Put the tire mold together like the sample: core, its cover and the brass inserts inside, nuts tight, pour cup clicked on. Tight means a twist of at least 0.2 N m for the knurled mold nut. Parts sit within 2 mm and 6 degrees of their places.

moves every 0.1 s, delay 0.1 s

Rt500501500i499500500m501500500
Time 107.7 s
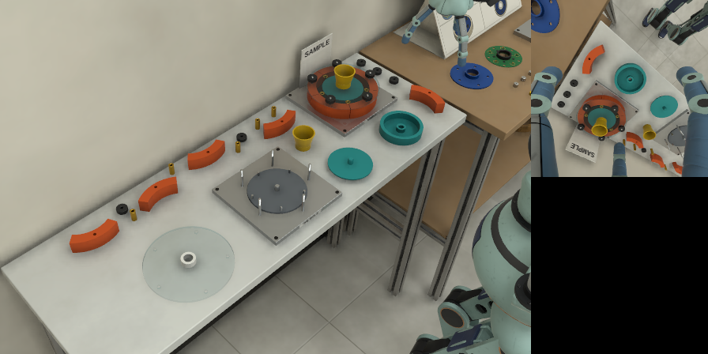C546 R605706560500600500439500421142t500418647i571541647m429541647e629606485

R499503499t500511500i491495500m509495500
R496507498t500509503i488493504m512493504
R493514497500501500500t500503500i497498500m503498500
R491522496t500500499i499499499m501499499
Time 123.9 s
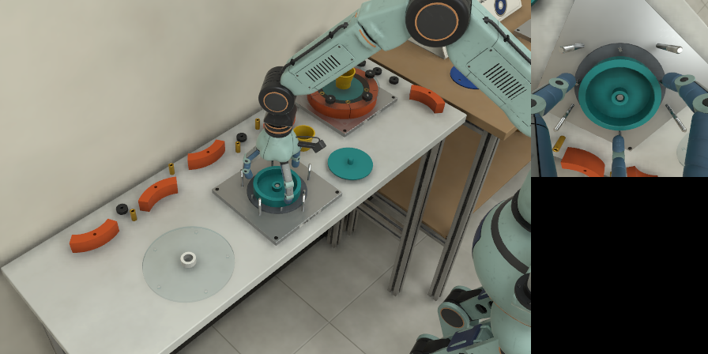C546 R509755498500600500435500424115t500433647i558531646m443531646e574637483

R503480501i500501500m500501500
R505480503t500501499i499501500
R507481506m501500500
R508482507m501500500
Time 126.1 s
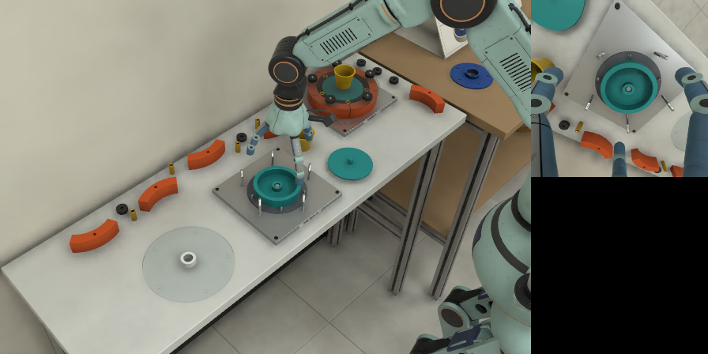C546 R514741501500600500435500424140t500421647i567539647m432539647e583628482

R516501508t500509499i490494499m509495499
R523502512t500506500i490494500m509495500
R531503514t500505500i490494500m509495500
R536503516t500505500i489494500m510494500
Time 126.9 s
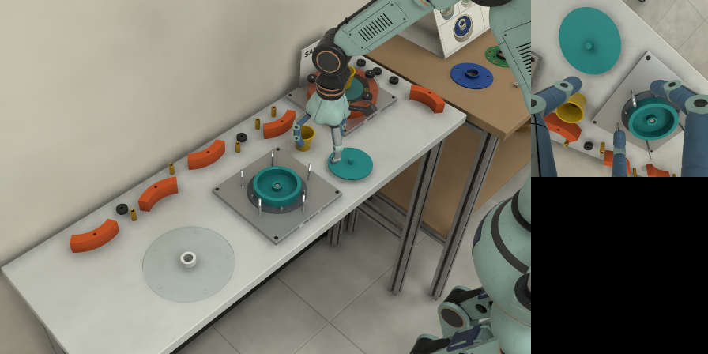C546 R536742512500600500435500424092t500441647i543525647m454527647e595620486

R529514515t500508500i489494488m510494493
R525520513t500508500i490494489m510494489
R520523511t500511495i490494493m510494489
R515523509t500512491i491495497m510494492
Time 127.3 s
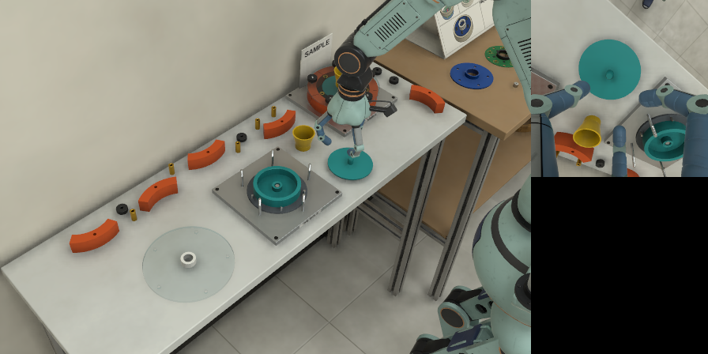C546 R549748518500600500435500424064t500452647i529517636m467519640e598620490

R510517507t500512489i494497499m509495496
R507510504t500513491i495497500m508495499
R503504502m505497500
Rt500507497m504498500
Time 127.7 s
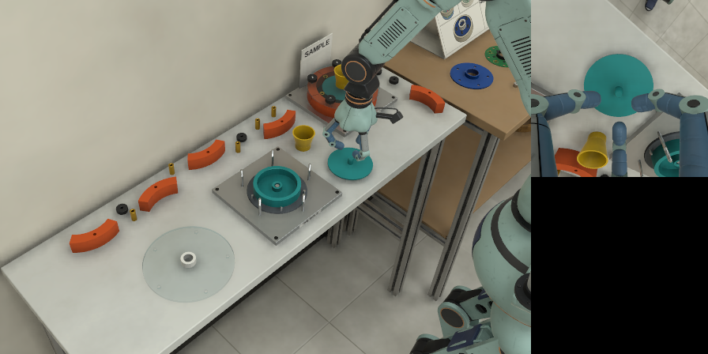C546 R554756521500600500435500424036t500470634i520512633m479512633e596622494

Rt500505499
R500500500t500505500
Rt500505500
Rt500504498i497498498m502499498
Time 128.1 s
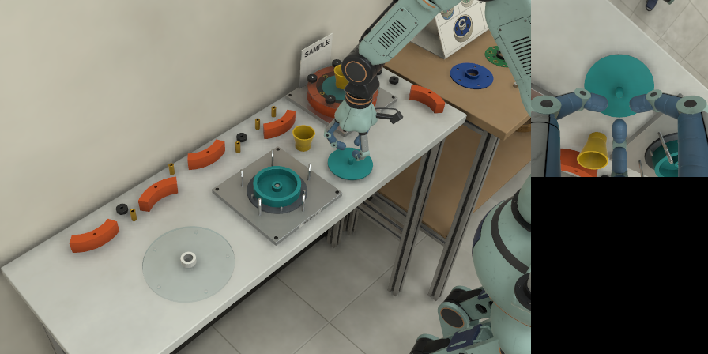C546 R554756521500600500435500424028t500477633i519511633m482510633e596622494

R500502500t500502500i499500500m500500499
R500505500m499500500
R500509500
R500512500
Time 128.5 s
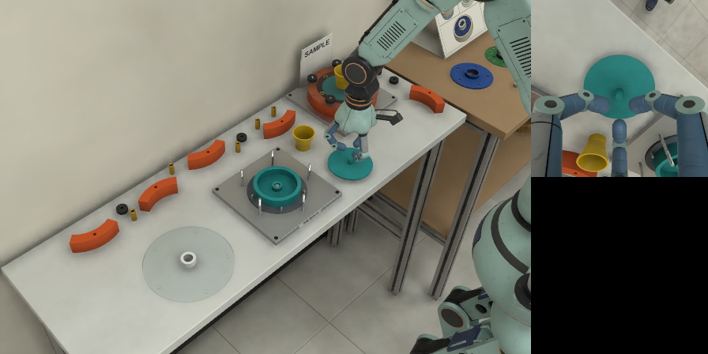C546 R554757521500600500435500424025t500479633i518510633m482510632e595623494

R499514500
R499515500
R500512500
R500507500
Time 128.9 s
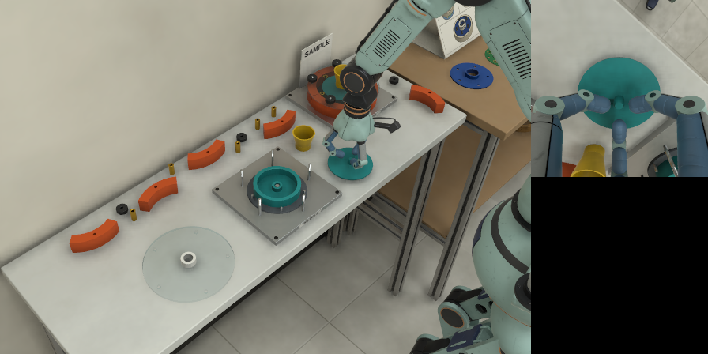C546 R554764521500600500435500424025t500479633i518511633m482510632e592626496

R500503500
hold
R500500500
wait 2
R500501500
hold
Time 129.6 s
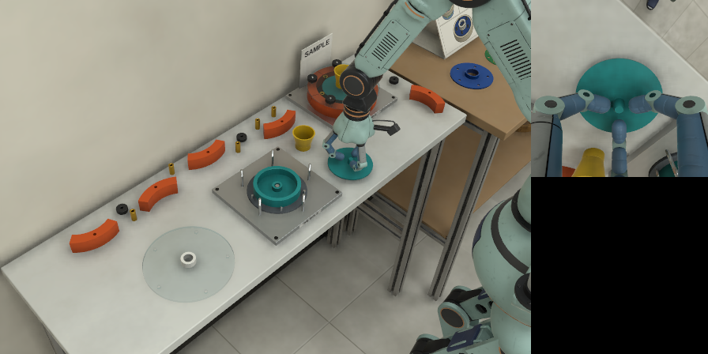C546 R554765521500600500435500424025t500479633i518511633m482510632e591628497

R500501500
R500502499
R500503499
R500503500
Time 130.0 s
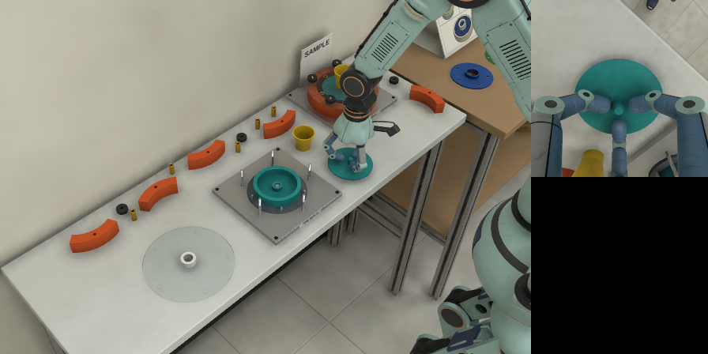C546 R554766521500600500435500424025t500479633i518511633m482510632e591628497

hold
R500502500
R500502499
R500503499
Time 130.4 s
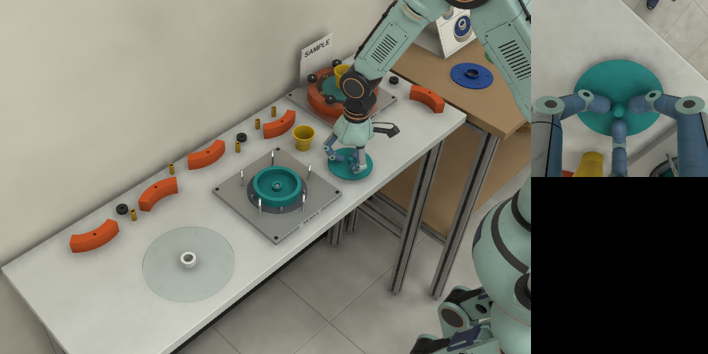C546 R554767521500600500435500424025t500479633i518511633m482510632e590628498

R500503500
R501502500
R500500500i501500500
Rt500499500
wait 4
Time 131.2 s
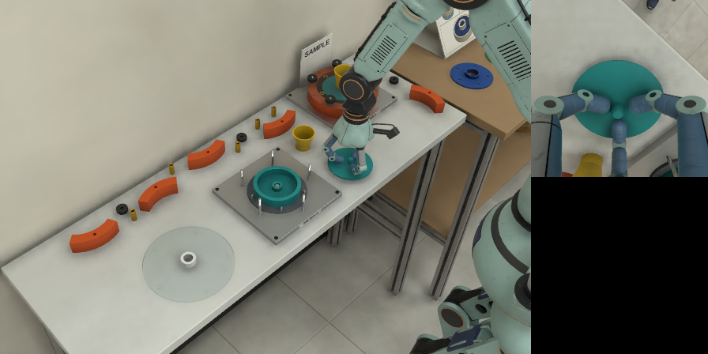C546 R554767521500600500435500424026t500479633i518511633m482510632e590629498

Rt500505500i496498500m504498500
R501500499
Rt500505500i496497500m504498500
R500500500t500504500i496497500m504498500
Rt500504500i496497500m504498500
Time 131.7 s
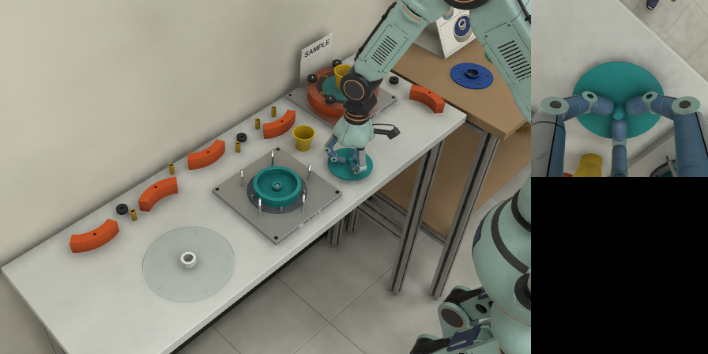C546 R554767521500600500435500424017t500484633i514508633m485508632e590629498

Rt500504500i496498500m504498500
Rt500499500i499500500m504498500
Rt500500499i499499499m501500499
Rt500502498i496498497m503498497
Rt500505497i494497496m504497496
hold
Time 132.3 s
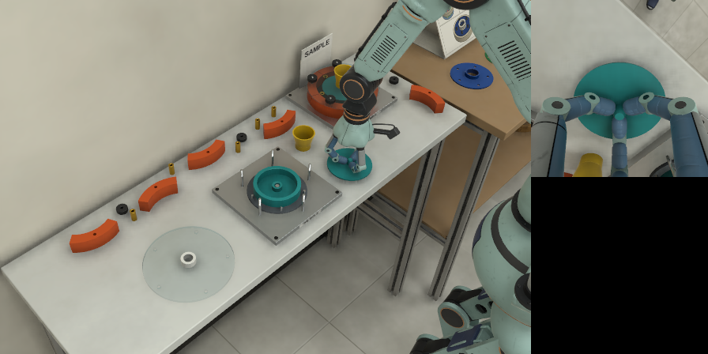C546 R554767521500600500435500424011t500486632i512507633m489507632e590629498

hold
R500499500
R500497500
R500494500i496497497
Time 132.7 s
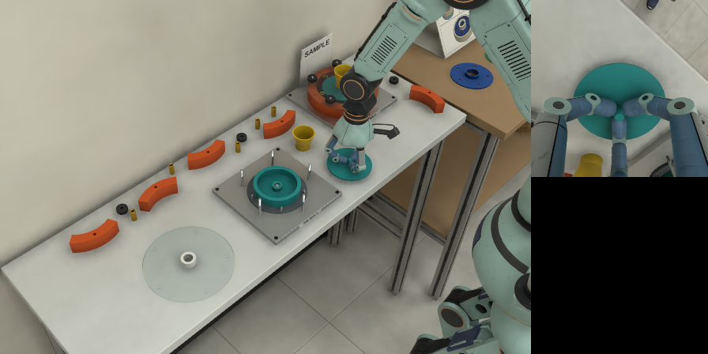C546 R554767521500600500435500424010t500487632i511506632m489506632e590629498

R500491500
R500486500
R500480501
R499476500i495496496m506497497
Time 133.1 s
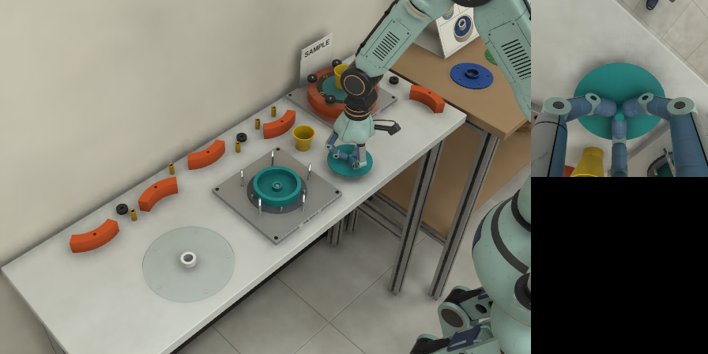C546 R554763521500600500435500424010t500487632i511506632m489506632e592626496

R497474498t500504498i494496496m506497496
R493475495m507497496
R487479491i493496496m506497496
R477485487
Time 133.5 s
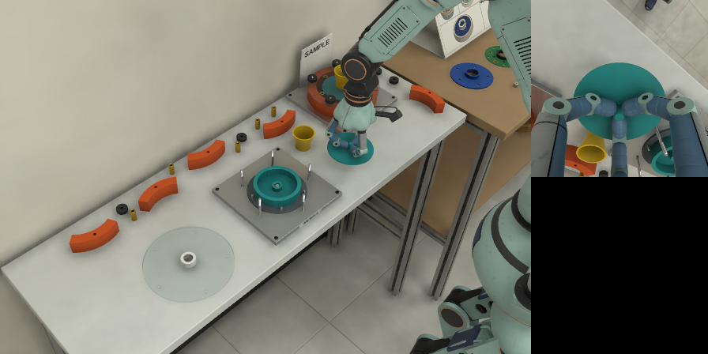C546 R552752520500600500435500424009t500487632i511506632m489506632e597621492

R468490484
R462494482
R460496482
R460497482
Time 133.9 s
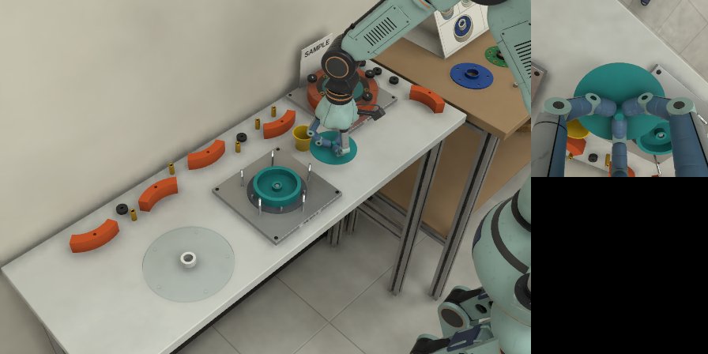C546 R540747514500600500435500424009t500487632i511506632m489506632e594622488

R460499481
R461499481
R463499481
R468502483
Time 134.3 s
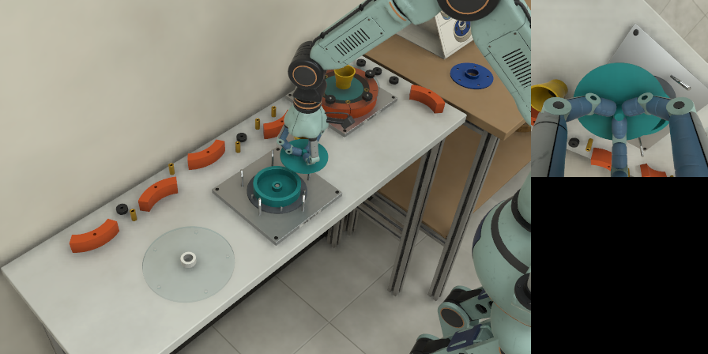C546 R522747506501600500435501424009t500487632i511506632m489506632e585627485

R474505486
R481507490
R488508493
R493507496
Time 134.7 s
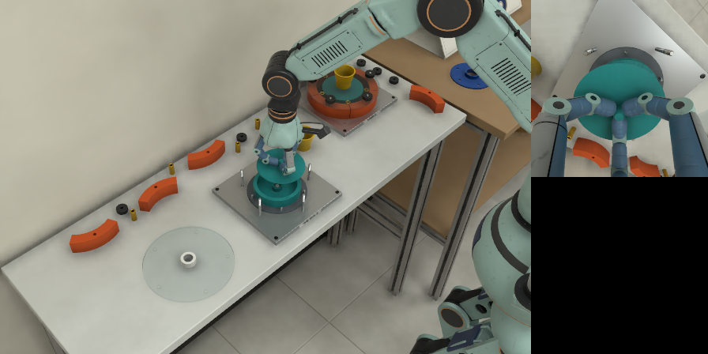C546 R511748499501600500435501424009t500487632i511506632m489506632e578633483

R496504498
R499502499
hold
R500500500
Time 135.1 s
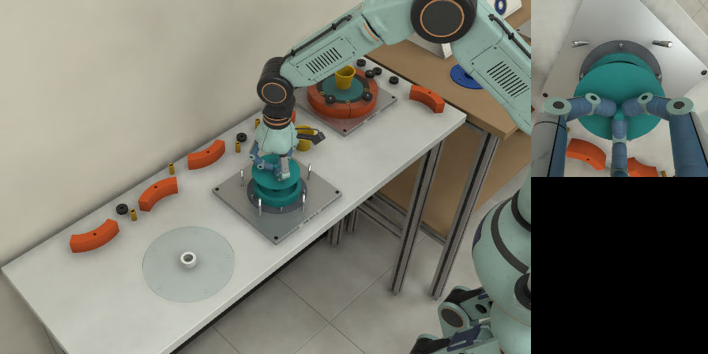C546 R509751498500600500435500424009t500487632i511506632m489506632e576635482

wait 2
R500500499
R501502499
R501504499
R501506499
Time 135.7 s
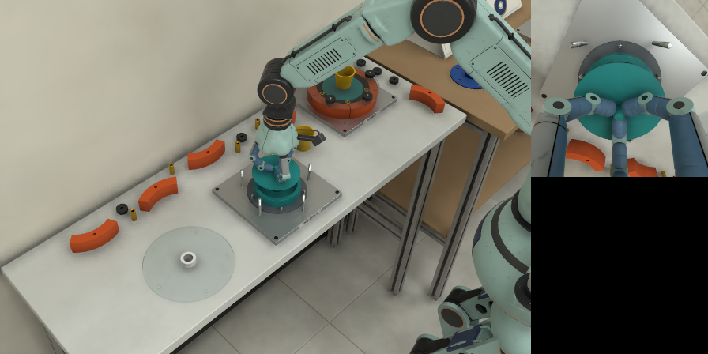C546 R509751498500600500435500424009t500487632i511506632m489506632e576635482

R501508499t500505497m505496496
R501510499
R501509500
R501507500
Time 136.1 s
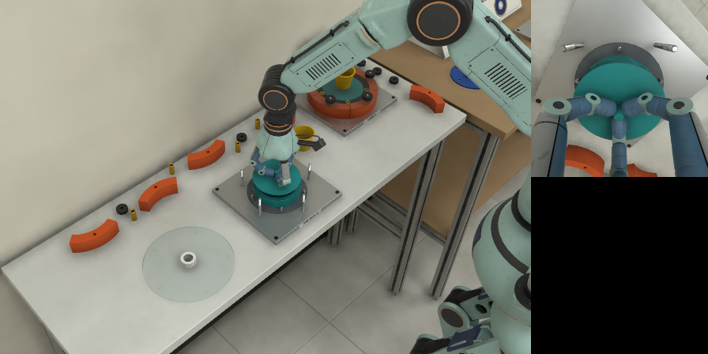C546 R509754497500600500435500424009t500487632i511506632m489506632e575637482

R501505500
R501504500
hold
hold
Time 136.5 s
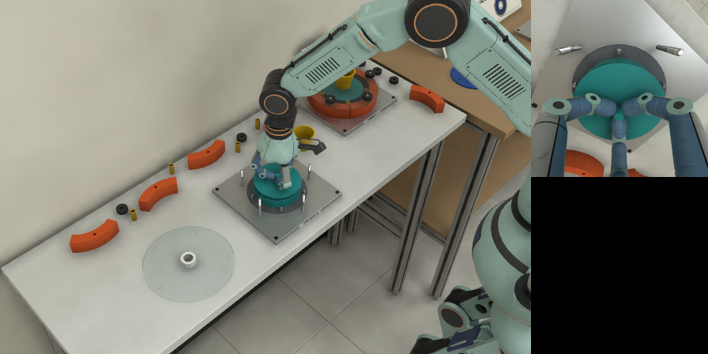C546 R509757497500600500435500424009t500487632i511506632m489506632e574638483

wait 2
R500500500
R499501501
hold
R500501500
R501502500
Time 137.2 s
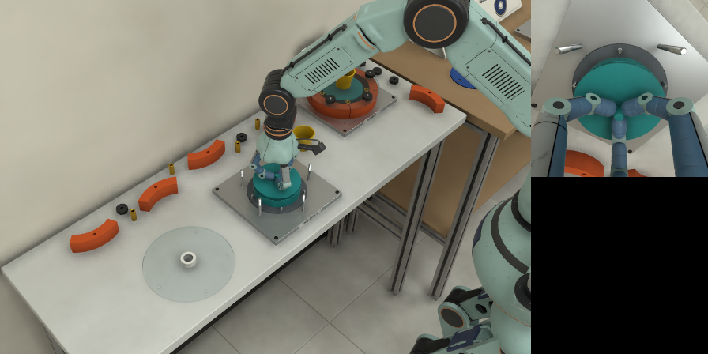C546 R509758498500600500435500424009t500487632i511506632m489506632e573638483

R501503500
hold
R500502500
R500503500
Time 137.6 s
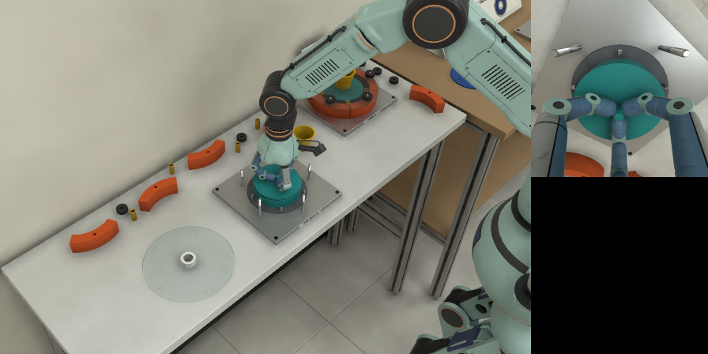C546 R509758498500600500435500424009t500487632i511506632m489506632e573638483

R500503500
R499503500
R499504500
R500500500
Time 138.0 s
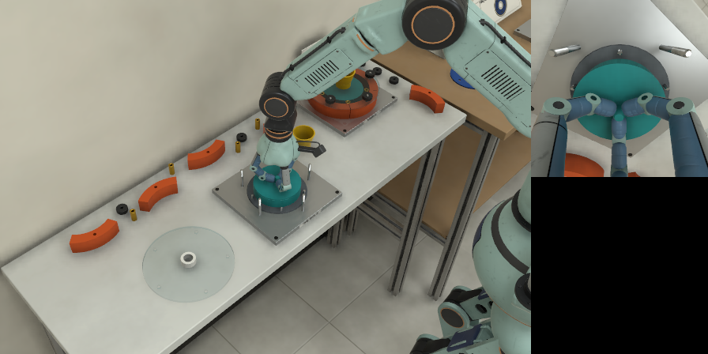C546 R509759498500600500435500424009t500487632i511506632m489506632e573639483

hold
Ri495495496
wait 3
Rt500504498i496497497m504497498
Rt500501499i498499499m501499499
Rt500499500i501500500m499500500
Rt500497500i503501500m497502500
Rt500495500i505502500m496502500
Rt500492500i507505500m494504500
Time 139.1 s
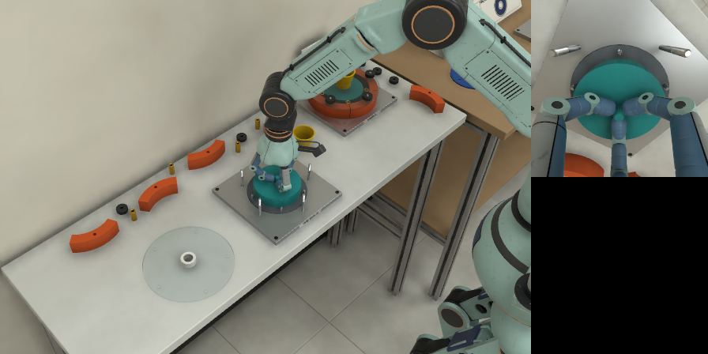C546 R509759498500600500435500424012t500485632i512506632m487506632e573639483

Rt500492500i507505500
Rt500494501i506505501m497502501
Ri502501501
Ri499500501
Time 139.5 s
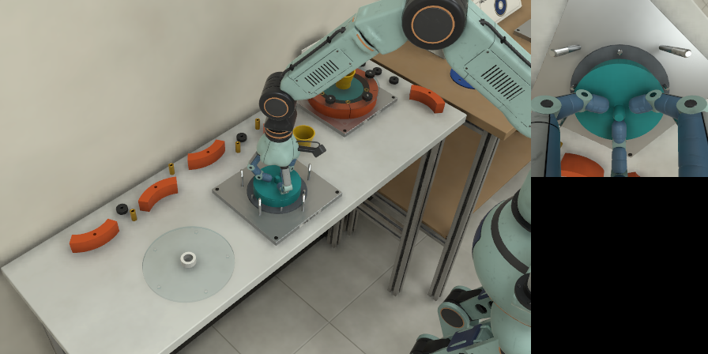C546 R509759498500600500435500424026t500478632i518510632m482510632e573639483

Rm500501501
Rt500502500i499499500m502500500
Rt500505499i497498498m504498498
Rt500507497i494497496m507496496
Ri495497497m505497497
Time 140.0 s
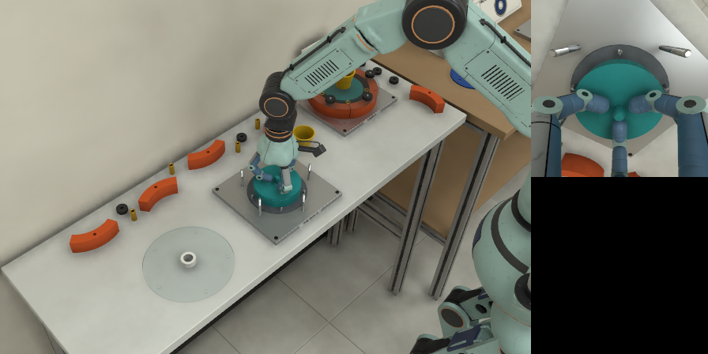C546 R509759498500600500435500424023t500479632i517510632m484509632e573639483

Rt500498501i502501502m496502502
R500497500
R500494500
R499490500t500499501
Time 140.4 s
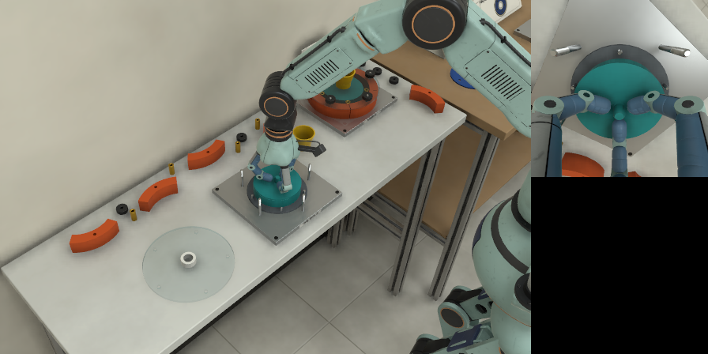C546 R509758498500600500435500424024t500479632i517510632m483510632e573639483

R498486501
R498479503
R499474505
R499472507
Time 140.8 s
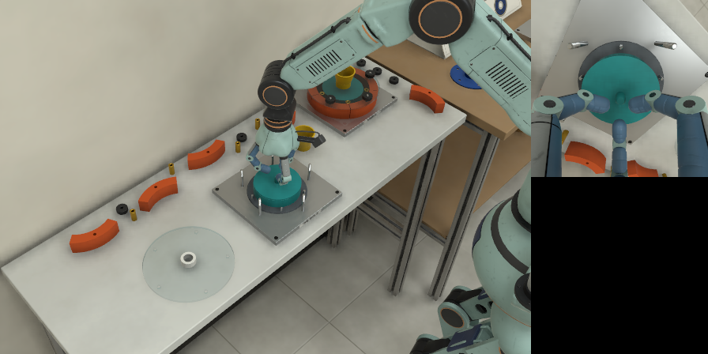C546 R509751499500600500435500424026t500479633i518510633m482510633e575636483

R498475509
R498481508
R499488506
R499494503
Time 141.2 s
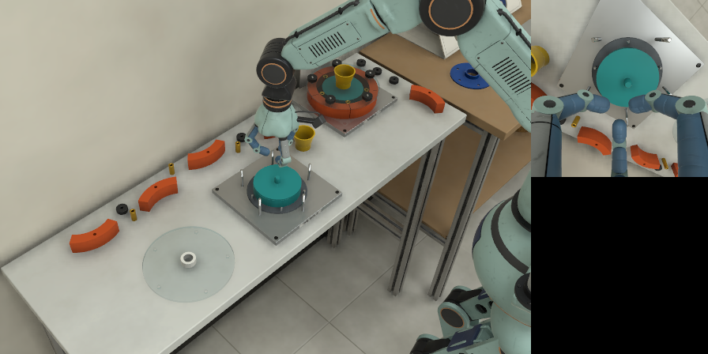C546 R508741502500600500435500424026t500479633i518510633m482510633e579632483

hold
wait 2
Rt500498502i502501502m498501502
Rt500488509i513508511m487508511
Rt500466516i533519516m468519516
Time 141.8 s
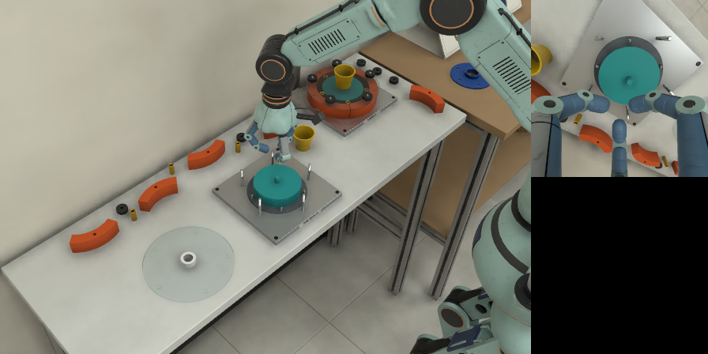C546 R508740502500600500435500424027t500478633i518510633m481511633e579632483

Rt500453513i546526512m455526512
Rt500454504i540523503m460523503
hold
Rt500486497
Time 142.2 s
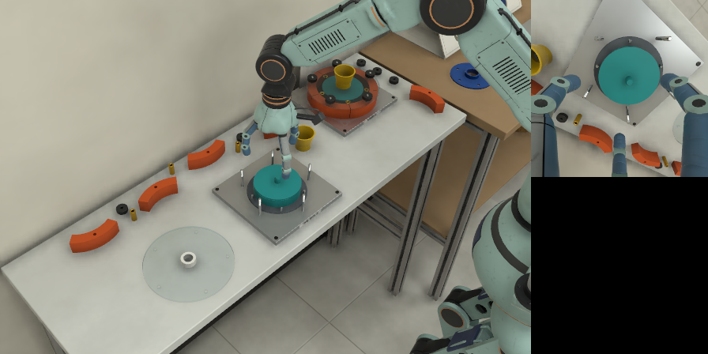C546 R508740502500600500435500424110t500439650i555532650m445532650e579632483

hold
Rt500497499
Rt500499500 B500501500
B502504500
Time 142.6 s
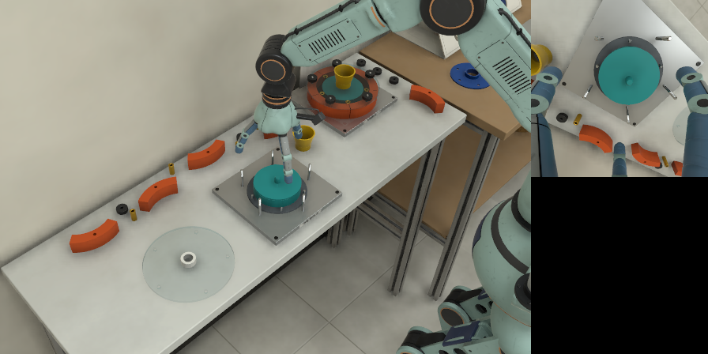C546 R508740502500600500435500424142t500418646i571541647m429541647e579632483

B504509500
Rt500501500 B506513500
B508518500
B511522500
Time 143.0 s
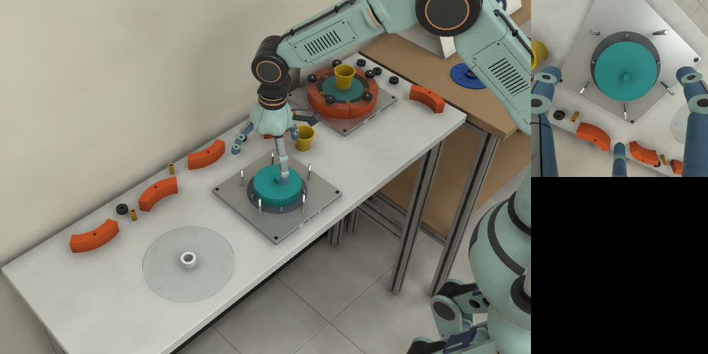C546 R505740501500600500435500424142t500418647i571541647m429541647e576632481

B512525500
B513528500
B515531500
B516534500
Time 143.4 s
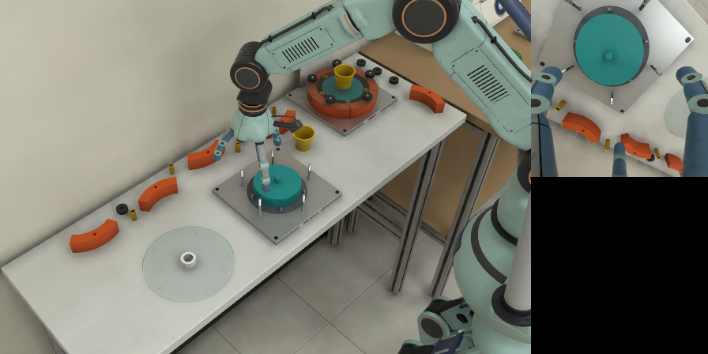C546 R494740495500600500435500424142t500418646i571541647m429541647e566632476

B517535500
B517537501
B517537501
B518538500
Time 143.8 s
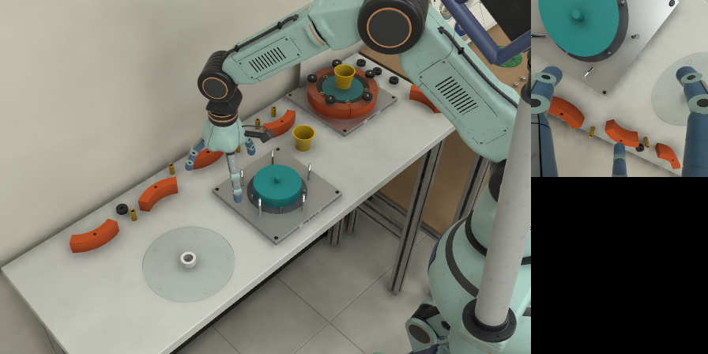C546 R479740488500600500435500424142t500418646i571541647m429541647e551632468

B518538500
B517537500
B516535500
B516533500
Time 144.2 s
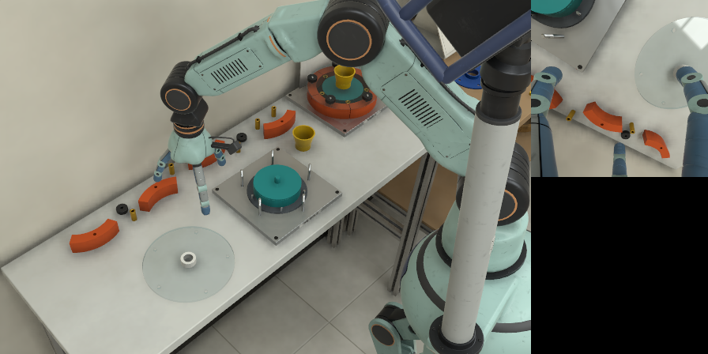C546 R463740479500600500435500424142t500418646i571541647m429541647e535632460

B515530500
B513527500
B511524500
B509521500
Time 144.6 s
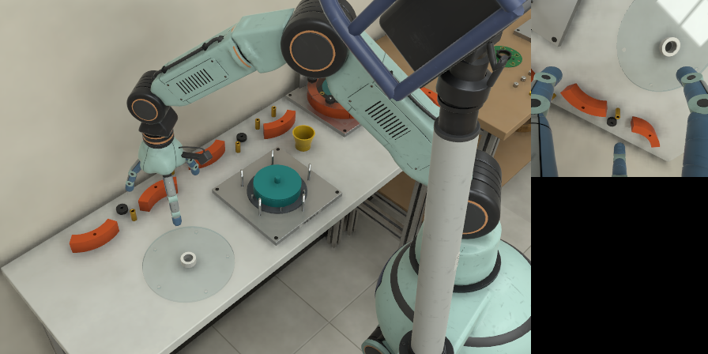C546 R450741472500600500435500424142t500418646i571541647m429541647e521632453

B508517500
B506512500
B504507500
hold
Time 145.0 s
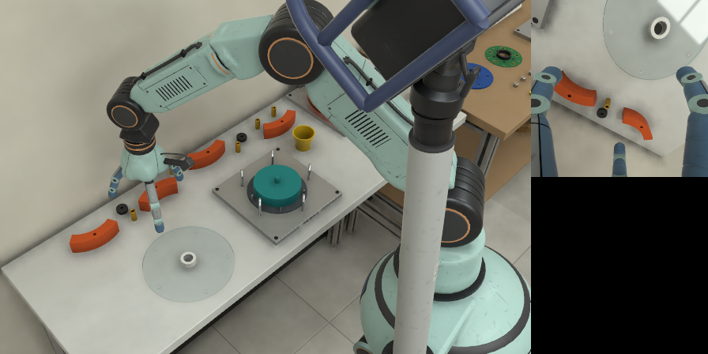C546 R442741468500600500435500424142t500418646i571541647m429541647e514632449

hold
hold
hold
hold
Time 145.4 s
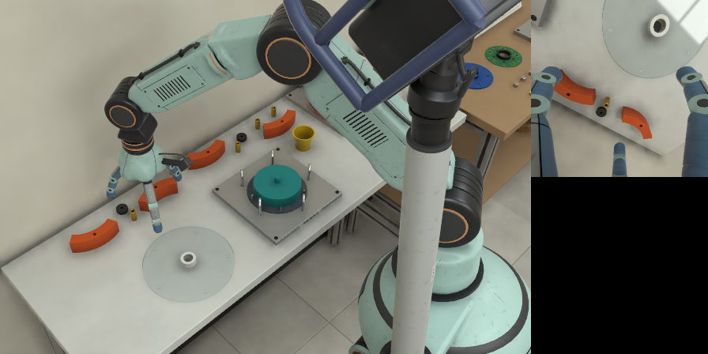C546 R442740468500600500435500424142t500418646i571541647m429541647e513632449

R499501500500501500500t500504500i496498500m504498500
R499502501500503500500t500513500i490494500m510494500
R497502502500505500500
R496503502500507500500t500510500i491495499m509495499
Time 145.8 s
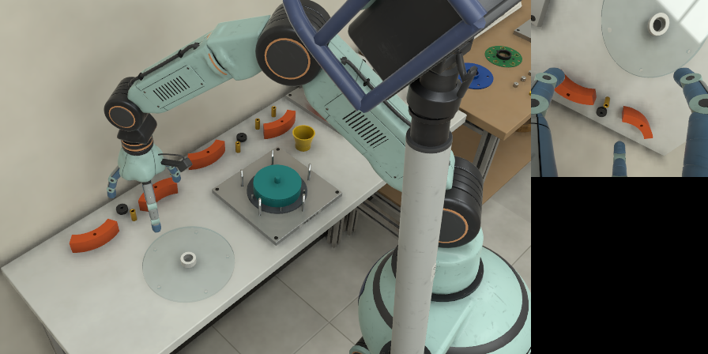C546 R442741469500600500434500425137t500424647i566538647m434538647e513632449

R495504503500510500500t500506500i491495499m509495499
R493505505500512500500t500505500i491495500m509495500
R492505507500514500500t500505500i490494500m510494500
R491506508500515500500t500506500i489494500m511494500
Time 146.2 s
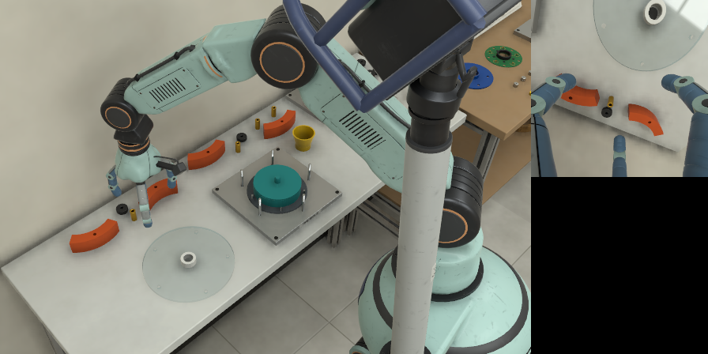C546 R439742470500600500424500435111t500435647i554531646m446531647e511635450

R492506507500515500500t500507500i490494500m510494500
R493507506500515500500t500508500i490494500m510494500
R492507507500515501500t500508500i490494500m510494500
R491507507500515501500t500508500i490494500m510494500
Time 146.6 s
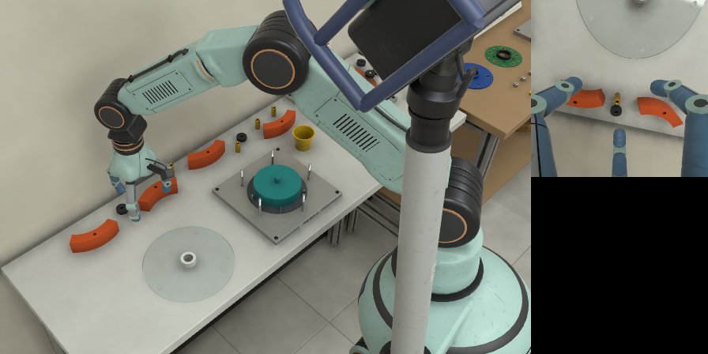C546 R436745473501600500411500454087t500443647i542524647m458525647e508639452

R491507505500514500500t500509500i489494500m510494500
R492507504500513500500t500511500i489494500m511494500
R492509504501511500500t500512500i489494500m511494500
R493509505501510500500t500512500i489494500m511494500
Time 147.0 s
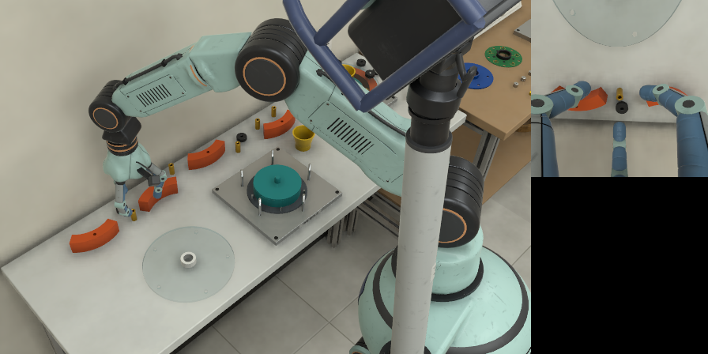C546 R432748475500600500403500474061t500454647i530517647m470518647e505643453

R495510504500507500500t500512500i490494500m511494500
R496509503500505501500t500513500i495497500m505497500
R497508503500504500500t500513500i496498500m504497500
R498506503500503500500t500504499i498499499m502498499
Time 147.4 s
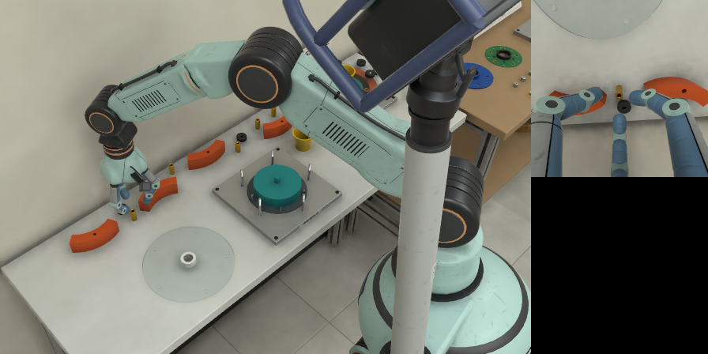C546 R430752477500600500401500486033t500470647i519511647m481511647e502648454

R498505502t500503498i493496497m507496497
Rt500505500i499499500m501500500
R500501500t500504500i497498499m503499499
R500501500t500505499i495497498m505497498
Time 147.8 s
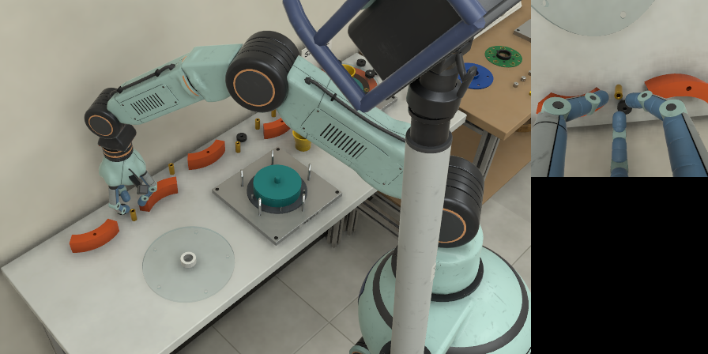C546 R429754478500600500401500489021t500477646i514508645m486508645e501650455

Rt500501501i502501501m498501501
Rt500502500i499499500m501499500
Rt500500501i504503502m496502502
hold
Ri503502501
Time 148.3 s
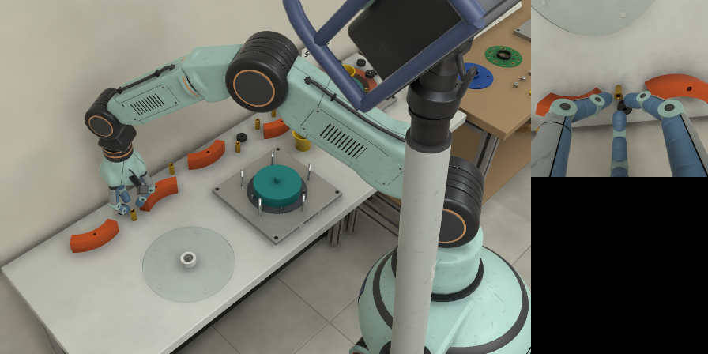C546 R429755478500600500401500488018t500481646i514508646m486508646e501650455

hold
hold
R500501500
R500502501
R500504501
